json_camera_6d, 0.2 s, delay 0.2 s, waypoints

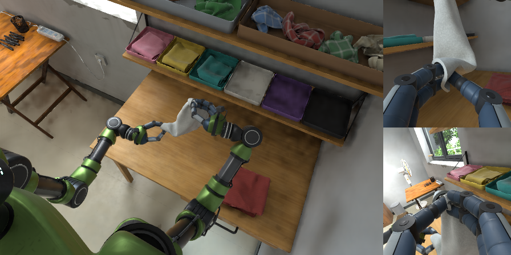R 18 -86 937, -59 -64 49, 80 -39 46, 0, tips 0 -7 146, 12 9 147, -12 5 146. L -126 5 1135, 97 -26 -3, 24 94 -23, 0, tips 0 7 146, 12 -6 147, -12 -4 147. Base. Camera 2017, 1 -50 -86
{"right": {"position": [0.018, -0.086, 0.937], "rotation": [0.105, -0.660, -0.744, 0.798, -0.390, 0.459], "gripper": 0.000, "thumb": [0.000, -0.007, 0.146], "index": [0.012, 0.009, 0.147], "middle": [-0.012, 0.005, 0.146]}, "left": {"position": [-0.126, 0.005, 1.135], "rotation": [-0.087, -0.217, -0.972, 0.244, 0.942, -0.232], "gripper": 0.000, "thumb": [0.000, 0.007, 0.146], "index": [0.012, -0.006, 0.147], "middle": [-0.012, -0.004, 0.147]}, "base": [0.000, 0.000, 0.000]}

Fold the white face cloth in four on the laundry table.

{"right": {"position": [0.031, -0.071, 0.949], "rotation": [0.071, -0.637, -0.768, 0.844, -0.372, 0.386], "gripper": 0.000, "thumb": [0.000, 0.013, 0.136], "index": [0.012, -0.007, 0.140], "middle": [-0.012, -0.008, 0.140]}, "left": {"position": [-0.134, -0.010, 1.121], "rotation": [-0.023, -0.064, -0.998, 0.217, 0.974, -0.067], "gripper": 0.001, "thumb": [0.000, -0.011, 0.137], "index": [0.012, 0.007, 0.141], "middle": [-0.012, 0.008, 0.141]}, "base": [0.000, 0.000, 0.000]}
